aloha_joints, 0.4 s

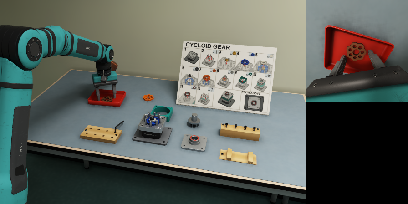R joints 10 19 97 0 64 -37, 799 -125 17, 0 0 -100, -46 89 0, 66. Camera -499 -557 749, 86 14 -49, 15 -99 -1
[0.166, 0.327, 1.701, -0.004, 1.109, -0.645, 0.60]

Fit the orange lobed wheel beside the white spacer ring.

[0.166, 0.319, 1.687, -0.004, 1.133, -0.645, 0.60]
